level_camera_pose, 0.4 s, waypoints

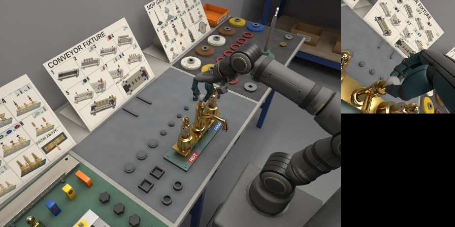R 97 562 617, -2 100 0, -75 -2 66, 14, tips 14 25 105, 19 52 105, 6 52 106. Base. Camera 779, 0 72 69, 100 1 0
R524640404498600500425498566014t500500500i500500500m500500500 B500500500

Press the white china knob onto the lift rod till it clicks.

R524641404498600500425498566001t502519494i498490497m500492497
